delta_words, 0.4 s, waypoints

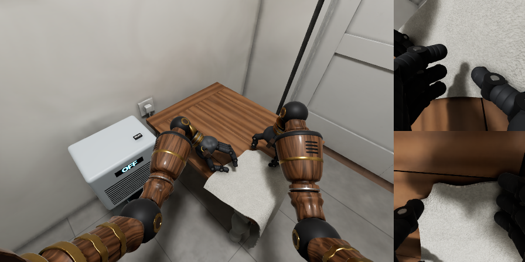R 269 625 488, -12 99 12, 73 17 -66, 77, tips 0 -48 145, 23 47 147, 0 47 146, -23 46 147. L 122 622 429, 78 53 -34, -63 69 -35, 25, tips 0 22 145, 23 -21 146, 0 -21 146, -23 -21 146. Head 3 46. Camera 1104, 0 72 70, 100 0 0

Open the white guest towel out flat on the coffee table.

R left 4 down 10 tipnear 6 ccw 3 tipright 7 open 6t500498500i500505500m500504500r500509500 L down 2 tipaway 0 open 6t500507502i500500500m500500500r500500500 E501503
